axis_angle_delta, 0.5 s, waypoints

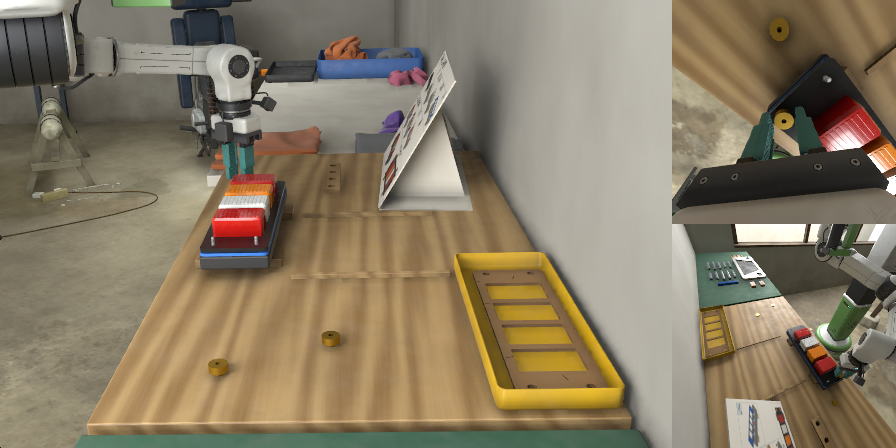R 419 539 77, 1 0 -100, 91 -41 1, 32. Base. Camera 937 -939 533, -20 92 -35, 98 20 -3

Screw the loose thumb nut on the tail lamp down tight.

position: 0.0 0.0 -0.1; rotation: -0.01 0.00 1.00 44.1
base: 0.0 0.0 0.0
